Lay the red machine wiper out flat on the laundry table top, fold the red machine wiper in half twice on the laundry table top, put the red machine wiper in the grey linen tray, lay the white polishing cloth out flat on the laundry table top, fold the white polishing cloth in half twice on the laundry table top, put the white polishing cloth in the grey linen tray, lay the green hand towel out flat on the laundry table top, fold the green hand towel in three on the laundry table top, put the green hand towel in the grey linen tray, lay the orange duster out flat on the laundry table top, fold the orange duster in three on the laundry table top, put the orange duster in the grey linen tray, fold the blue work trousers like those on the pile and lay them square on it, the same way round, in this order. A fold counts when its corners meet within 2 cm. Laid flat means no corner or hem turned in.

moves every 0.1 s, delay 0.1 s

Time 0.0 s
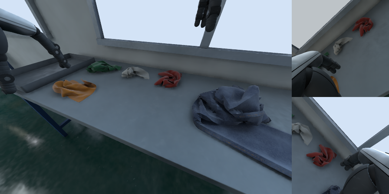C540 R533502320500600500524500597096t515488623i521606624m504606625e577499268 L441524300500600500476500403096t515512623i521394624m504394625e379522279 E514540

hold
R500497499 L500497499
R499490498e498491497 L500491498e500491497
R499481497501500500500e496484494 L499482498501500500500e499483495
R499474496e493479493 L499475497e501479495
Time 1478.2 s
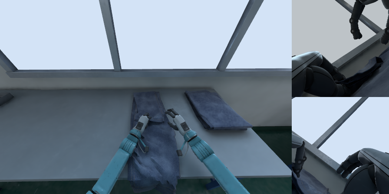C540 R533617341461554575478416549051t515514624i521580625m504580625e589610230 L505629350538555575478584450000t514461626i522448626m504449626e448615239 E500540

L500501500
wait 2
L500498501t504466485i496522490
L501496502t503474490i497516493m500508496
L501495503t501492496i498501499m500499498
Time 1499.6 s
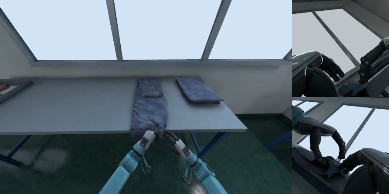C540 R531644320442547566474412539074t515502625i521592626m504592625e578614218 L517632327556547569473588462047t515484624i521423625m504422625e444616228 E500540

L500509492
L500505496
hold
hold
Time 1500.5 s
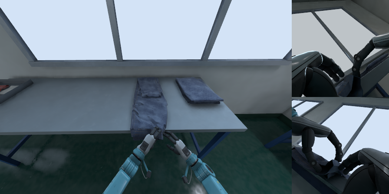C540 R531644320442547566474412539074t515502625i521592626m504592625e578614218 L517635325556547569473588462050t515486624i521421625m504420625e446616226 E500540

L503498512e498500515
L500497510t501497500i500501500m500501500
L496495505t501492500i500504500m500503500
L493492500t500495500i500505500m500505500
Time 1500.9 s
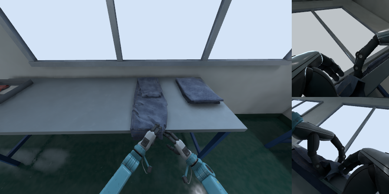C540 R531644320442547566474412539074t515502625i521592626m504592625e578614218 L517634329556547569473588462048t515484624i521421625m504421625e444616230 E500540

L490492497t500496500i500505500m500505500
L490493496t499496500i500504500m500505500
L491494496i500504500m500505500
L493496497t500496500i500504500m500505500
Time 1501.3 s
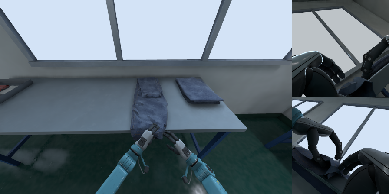C540 R531644320442547566474412539074t515502625i521592626m504592625e578614218 L514631327556547568473588461037t515479624i521427625m504428625e440616229 E500540

Lt500496500i500504500m500504500
Lt500499500i500500501m500501500
Lt500493499i500504499m500503499
Lt500499500i500502500m500501500
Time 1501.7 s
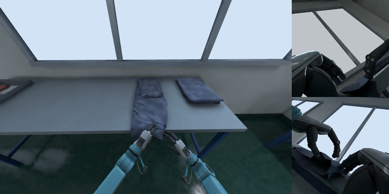C540 R531644320442547566474412539074t515502625i521592626m504592625e578614218 L513631327556547568473588461029t515475624i521430625m504431625e439616228 E500540

L500500499t500496499i500504499m500502499
L499502498t500500501i500500501m500501500
L498504496t500497500i500504500m500504500
L497506496t500497500
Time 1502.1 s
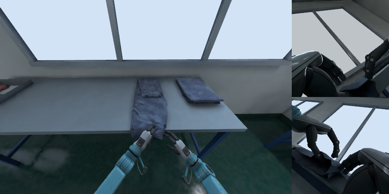C540 R531644320442547566474412539074t515502625i521592626m504592625e578614218 L512631326556547569473588462024t515473624i521433625m504434625e439616227 E500540

L497505497t500495500i500505500m500504500
Li500504500m500504500
Lt500496500i500505500m500504500
L500500500t500496500i500505500m500504500
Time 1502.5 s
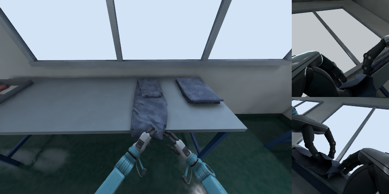C540 R531644320442547566474412539074t515502625i521592626m504592625e578614218 L511633325556547569473588462015t516468624i521439625m504439625e438616226 E500540

Lt499496500i500505500m500505500
Lt499496500i500505500m500505500
Lt500496500i500505500m500505500
Lt500495500i500506500m500505500
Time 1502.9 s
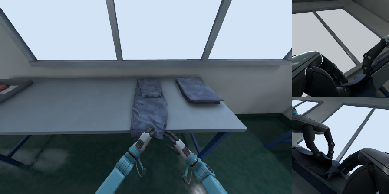C540 R531644320442547566474412539074t515502625i521592626m504592625e578614218 L511633325556547569473588462003t515463624i521445626m504445625e438616226 E500540

Lt500495500i500506499m500505500
Lt500495500i500507499m500505500
Lt500493499m500505500
Lt501492498i499504498m500502499
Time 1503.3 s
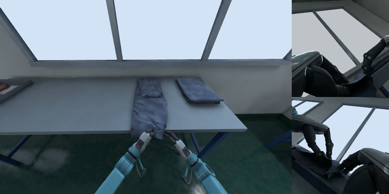C540 R531644320442547566474412539074t515502625i521592626m504592625e578614218 L511633325556547569473588462000t515462626i522449626m504449626e439616226 E500540

Lt502481494i498511496m501506497
L500499501t503471488i498518492m501509495
L497495504t504466484i498521490m501511494
L495492508
L494493511
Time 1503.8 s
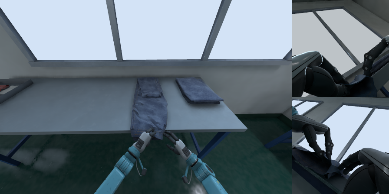C540 R531644320442547566474412539074t515502625i521592626m504592625e578614218 L511631326556547569473588462000t514461625i521450626m506450626e437616228 E500540

L495496511
L497498507
hold
hold
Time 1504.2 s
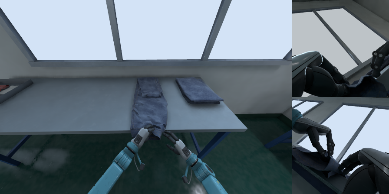C540 R531644320442547566474412539074t515502625i521592626m504592625e578614218 L509630330556547568473588462000t515461625i521450626m507450626e436616230 E500540

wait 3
R500499500
R498494499503499502500
R497489498505498503500
R496486498506498504500
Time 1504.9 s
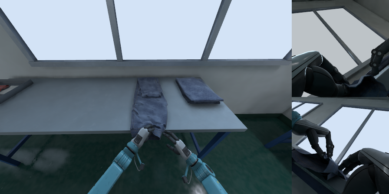C540 R531642320440544567475410536074t515502625i521592626m504592625e577614218 L509630330556547569473588462000t515461625i521450626m507450626e436616230 E500540

R495486498506498504500t500501500i500499500m500499500
R490492500506498505500t500503500 L501501500
R485498502506498505500t500501500m500498500e491503512 L502502500
R482501504507497505500t500502500i500499500e492503517 L503502500
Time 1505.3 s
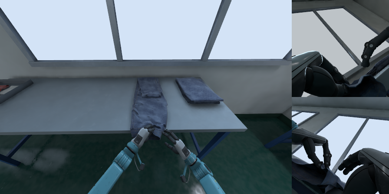C540 R527637320435533569481406527072t515504625i521591626m504591625e574615220 L510630330556547569473588462000t515461625i521450626m507450626e437616231 E500540

R483503504506497505500t500509500i500494500m500496500e493503518 L503502499
R488507504504499503500t500503500i500496500e494502516 L503503498
R495511504t500504500i500497500e495501513 L502504498
R499511506500500500500t500512499i500492500m500494500e495500513 L500504499
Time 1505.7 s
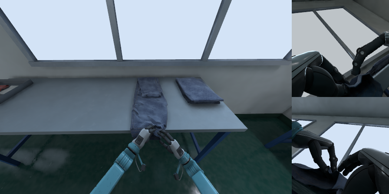C540 R521639321433525569484403520063t515509625i521587626m504587625e572615226 L511631329556547569473588462000t515461625i521450626m507450626e438616230 E500540

R500509509t500503500i500496500m500495500e496501514 L500504500
R500507511t500504500i500496500
R499506510t500496500i500501500
R499503506
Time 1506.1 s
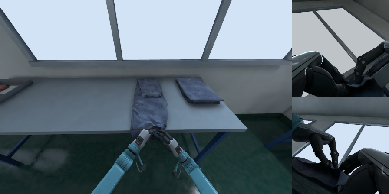C540 R521643326432525569484403520053t515514625i521581626m504582625e570616233 L511632329556547569473588462000t515461625i521450626m507450626e438616230 E500540

R500501503
hold
hold
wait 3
R499502503505502501500t500503500i500499500
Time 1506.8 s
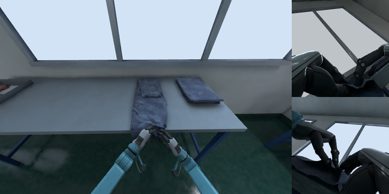C540 R521643326432525569484403520056t515512624i521582626m504582625e570616234 L511632329556547569473588462000t515461625i521450626m507450626e438616230 E500540

R498502504510505502500t500507500i500496500m500498500
R497502505513507503500t500501500i500499500m500499500
R497502505513506503500t500506499i500496499m500497500
R498501505513504503500t500501500i500497500m499498501
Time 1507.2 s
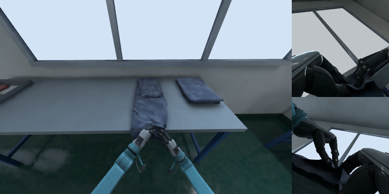C540 R521643328437510577489401504050t515516624i521580625m505581625e563615242 L511632329556547569473588462000t515461625i521450626m507450626e438616230 E500540

R499500505512502502500t500502500i500498500m499499500
R499499505511500501500t500510499i500492500m500496500
R500498503507500501500t500501500i500497500m500495500e490479549
R500497501e495488525
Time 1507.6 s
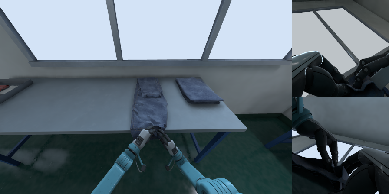C540 R520642329438497579492401489040t515522624i521575625m504578625e559610257 L511632329556547569473588462000t515461625i521450626m507450626e438616230 E500540

Rm500497500
hold
hold
Rm500498500
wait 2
Rm499498500
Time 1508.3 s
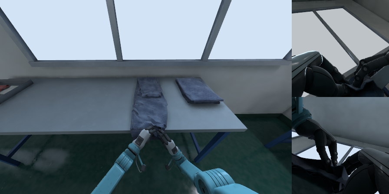C540 R520642329438496579492401489042t515518624i521575625m504575625e558607263 L511632329556547569473588462000t515461625i521450626m507450626e438616230 E500540

Re499497508
Re498494512
Re498495511
Re498497508
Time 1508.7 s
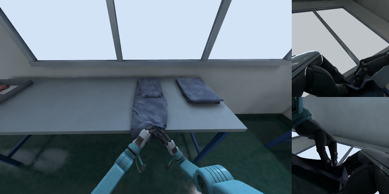C540 R520642329438496579492401489042t515518624i521575625m504575626e557606266 L511632329556547569473588462000t515461625i521450626m507450626e438616230 E500540

R500500501m500498499e498498506
Re499499504
R500501501e500501502
Rm501497500e500501500
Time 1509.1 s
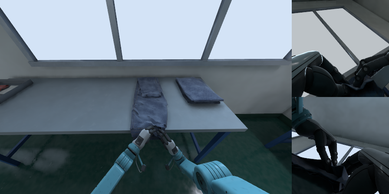C540 R520641329438496579492401489042t515518624i521575625m504575625e557604268 L511632329556547569473588462000t515461625i521450626m507450626e438616230 E500540

R500501501500500500500e500501500
hold
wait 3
Rt500504500i500496500m499495499
Rt500506499i500496499m499497499
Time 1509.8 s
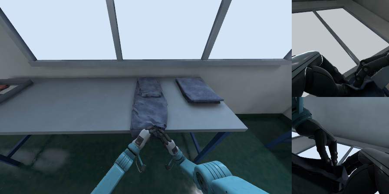C540 R520641329438496579492401488042t515518624i521575625m505575626e557604268 L511631329556547569473588462000t515461625i521450626m507450626e438616230 E500540

Rt500502500i500498500m500499500
Rt500504499i500496499m500497499
Rt501511498i500491499m500494499
Rt500499500i501500500m500499500
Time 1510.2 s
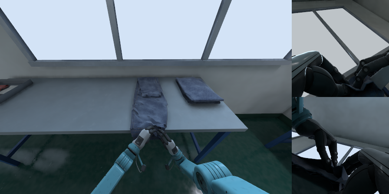C540 R520641329438496579492401488037t515523624i521573625m504575625e557604268 L511631329556547569473588462000t515461625i521450626m507450626e438616230 E500540

Rt500503500i500497500m500497500
Rt500506499i500493499m500494499
Rm500494499
Rt500504500i500494499
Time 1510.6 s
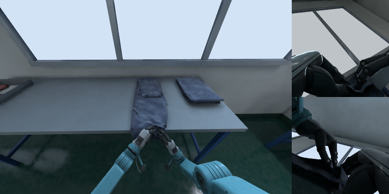C540 R520641329438495579492401488027t516530623i521570625m504574626e557604268 L511631329556547569473588462000t515461625i521450626m507450626e438616230 E500540

R500502501t500499500i500496499e500501500
Rt499497501i500497499e500502500
Rt499496501i500498500
R500502501t500496501i500498500m500496499
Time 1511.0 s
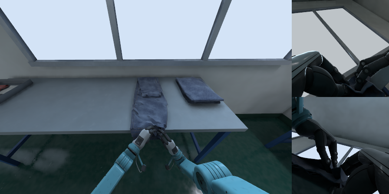C540 R520641329438495579492401488026t516531623i521569625m505574626e556604268 L511631329556547569473588462000t515461625i521450626m507450626e438616230 E500540

Ri500498500
Ri500499500
hold
Rt500499500
hold
R500502502
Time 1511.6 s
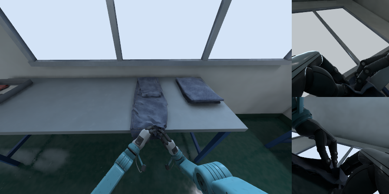C540 R520641329438495579492401488031t515527624i521570626m505575626e557605268 L511631329556547569473588462000t515461625i521450626m507450626e438616230 E500540

hold
Rm499496500e504511482
R499501502t500499501e505513476
R500499500500500500500e505512477
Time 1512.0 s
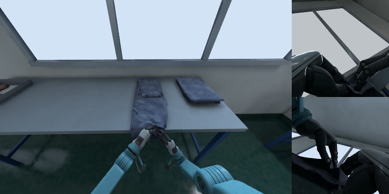C540 R520641329438495578492401488032t515526624i521571626m505575626e557607264 L511631329556547569473588462000t515461625i521450626m507450626e438616230 E500540

R499498500t500499500e503508484
Re501504491
hold
Rm500497499
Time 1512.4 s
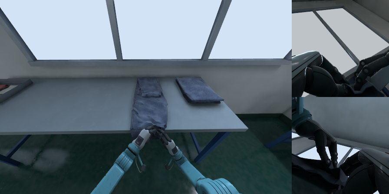C540 R520640329438495578492401487031t515525624i521569626m504574626e559611256 L511631329556547569473588462000t515461625i521450626m507450626e438616230 E500540

hold
Rt500501500
R500500501
Re502505492 L500499501
R500500501e504512483
R500500501e506518477 Le496509500
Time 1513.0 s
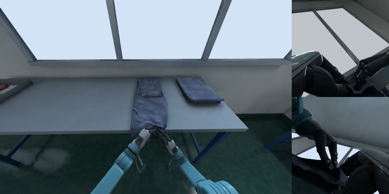C540 R520640328438495578492401487031t515526624i521569625m504573625e559611255 L511630329556547569473588461000t515461625i521450626m507450626e438616229 E500540

Re506520476 Le495512500
Re506522477 L500499500e494514500
Re505522479 Le494516501
Re505521482 Le494516502
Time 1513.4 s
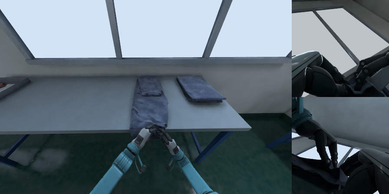C540 R520634326438495578492401487031t515526624i521569625m504573625e562614244 L511625326556547568473588461000t515461625i521450626m507450626e436615227 E500540

Re505519485 L500500500e494515502
Re504516488 Le495514502
R500501501e502513491 L500501500e497511502
R500501501e501508495 Le498507501
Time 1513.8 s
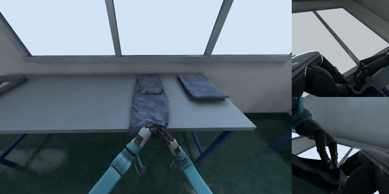C540 R520628323438495578492401487031t515526624i521569626m504573625e564615234 L511618323556547568473588461000t515461625i521450626m507450626e433615225 E500540

Re501504498
hold
hold
hold
R499501502498500502500t500499500
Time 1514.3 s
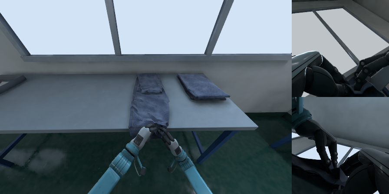C540 R520626323438495578492401487031t515526624i521569626m504573625e564616232 L511617323556547569473588462000t515461625i521450626m507450626e433616225 E500540

R498501504497500503500t500498500i500501500m500498500
R497500505t500494500i500505500m500501500
R498499506t500497500i500503500m500499500
R498499504t500498500
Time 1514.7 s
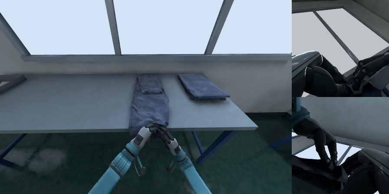C540 R519626324438495579495401489038t515521624i521573626m504575626e563616233 L511617323556547569473588462000t515461625i521450626m507450626e433616225 E500540

R499498500499500500500t500503500i500496500m500496500e504499498
R499496498t500501500i500495500m500494500e507499496
R499495498i500494500e507500495
R500496498i500494500m500494500e506500496
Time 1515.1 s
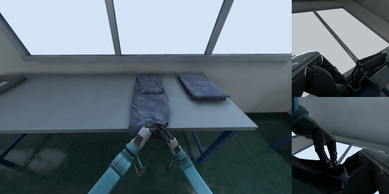C540 R519625324438496579495401490034t515521624i521569626m504571626e565616232 L511617323556547569473588462000t515461625i521450626m507450626e433616225 E500540

R500496498t499500500i500495500m500494500e506500497
Rt500504499i500497499m500498499e504499498
Rt501513498i499493498m500497499
Rt501517497i499492498m500496499
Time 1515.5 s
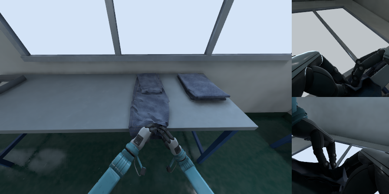C540 R519624323438496579495401491029t515521624i521563625m504566625e567616230 L511617323556547569473588462000t515461625i521450626m507450626e433616225 E500540

Rt501519496i500492497m500495498
Rt501522495i500491497m500494498
Rt502523494i500491497m500494498
Rt502525493i499492497m500494498
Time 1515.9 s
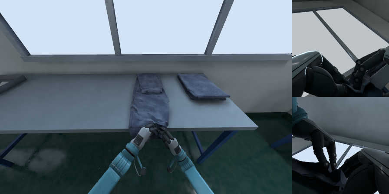C540 R519624323438496579495401491024t515522625i521557623m504564625e567616230 L511617323556547569473588461000t515461625i521450626m507450626e433616225 E500540

Rt502526493i499491497m500493498
R500500500t502524494i500494498m500494498
R500503500t501515496i500501500m500499499
R500504499t500505499i500510502m500504500
R500503498t500501499i500511501m500504500
R500501498t500504500i500505501m500498500
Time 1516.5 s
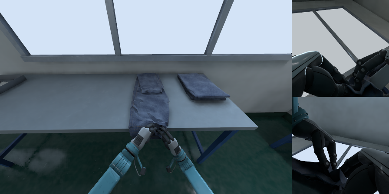C540 R519625322438495579495401490027t515524624i521563625m504569625e567616231 L511617323556547569473588462000t515461625i521450626m507450626e433616225 E500540

R500499499t500505500i500498500m500498500
R500497500t501509498i500493499m500497499
R500496500t501509498i500493499m500497499
Rt501508498i500494499m500497499
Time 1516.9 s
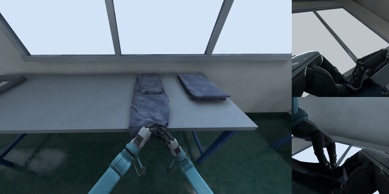C540 R519624322438496579495401490021t515530624i521564625m504567625e567616230 L511617323556547569473588462000t515461625i521450626m507450626e433616225 E500540

R500499500t500506499i500495499
Rt500505499i500495499m500497500
Rt500506498i500495498m500497499
Rt500506498i500494498m500496499
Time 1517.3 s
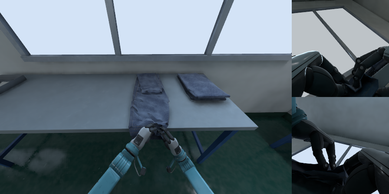C540 R519623322438496579495401490010t516537622i521559624m504564624e567616230 L511617323556547569473588462000t515461625i521450626m507450626e433616225 E500540

Rt500507498i499493498m500496499
Rt500507498
R500501500499500500500t500506498
R500500499495500500500t500503500i500495499e507500492
R500500497490500500500t500502500m500498500e513499486
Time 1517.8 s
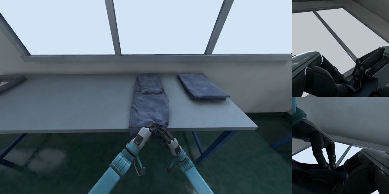C540 R519623322438498579495400493007t516538622i520559625m504562624e568616228 L511617323556547569473588462000t515461625i521450626m507450626e433616225 E500540

R500500496488500500500t500500501i500498499m500499500e513498482
R500499496487501500500t499496501i500502500m500500501e510498482
R500499496487501500500t499493501i500504500m500501500
R500498495487501500500m500499500
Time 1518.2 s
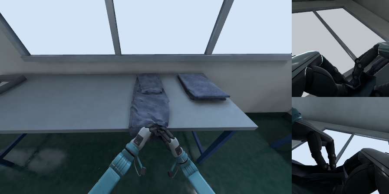C540 R519623321439512578495401511014t515534624i521561625m504564626e573615221 L511617323556547569473588462000t515461625i521450626m507450626e433616225 E500540

R500498495488501500500t500496501i501502501
R499497496489501500500
R500498497493501500500
Rt500501500i500499500m500498499
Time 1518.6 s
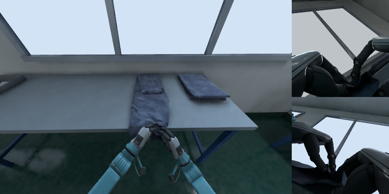C540 R519623319440524576495404526019t515529625i522564626m504564626e575614215 L511617323556547569473588462000t515461625i521450626m507450626e433616225 E500540

R500500500
R500500501500500500500m500498499
hold
R500500500
hold
R500501500502500500500t501501500
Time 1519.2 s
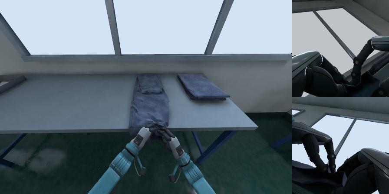C540 R519623319440524576495404526018t515530625i521563626m504563625e576614215 L511617323556547569473588462000t515461625i521450626m507450626e433616225 E500540

R500502502507499500500
R500502503510499500500
R500502503511499500500
R500502504511499500500
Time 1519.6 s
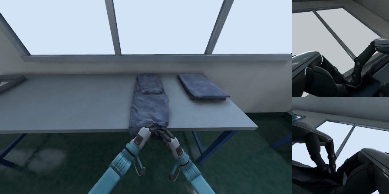C540 R519623320439514578495401514017t515531625i521563626m504562625e574615219 L511617323556547569473588462000t515461625i521450626m507450626e433616225 E500540

R500501504510499500500t500500499
R500501504509500500500t500501499
R500501504508500500500
R500501504506500500500
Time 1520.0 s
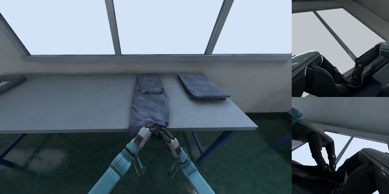C540 R519623321439503579495400500016t515531624i521563626m504562625e571615225 L511617323556547569473588462000t515461625i521450626m507450626e433616225 E500540

R500500502503499500500
R500500501
R500500501500500500500m501500501
hold
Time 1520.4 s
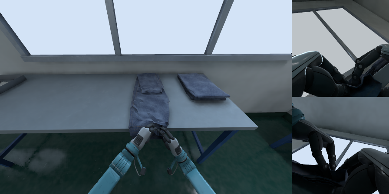C540 R519623322438501579495400497016t516531624i521563626m504562625e571616227 L511617323556547569473588462000t515461625i521450626m507450626e433616225 E500540

Rt499501501i500497500m500498501
R500498500t500502500i499496499m499499500
R500496500t501512497i499490497m500495498
R500495501t502522492i499484494m500491496
R500495501t503526489i499483493m500490496
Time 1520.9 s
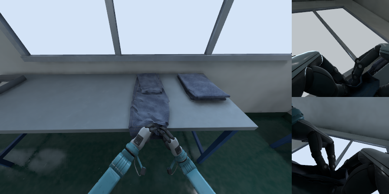C540 R519622322438501579495400497007t516537623i521557625m504560625e571615227 L511617323556547569473588462000t515461625i521450626m507450626e433616225 E500540

Rt502522490
R500499500i499483493
Rt502521491
Rt502521491i500482493m501493497
